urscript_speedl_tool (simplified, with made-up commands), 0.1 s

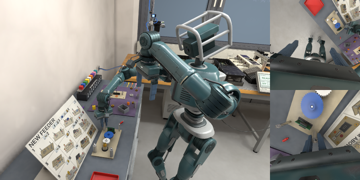R -166 763 889, 0 100 0, -80 0 -60, 18. L 61 348 633, 0 100 0, -42 0 91, 110. Base. Camera 824, 3 48 88, 100 -5 0

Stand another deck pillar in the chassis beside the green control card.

right: speedl(in_tool([0.001, 0.001, 0.022, 0.00, 0.00, 0.00]), a=5)
right: rq_move(255)
left: speedl(in_tool([0.000, 0.000, 0.000, 0.00, 0.00, 0.00]), a=5)
left: rq_move(0)
set_base([0.000, 0.000, 0.00])
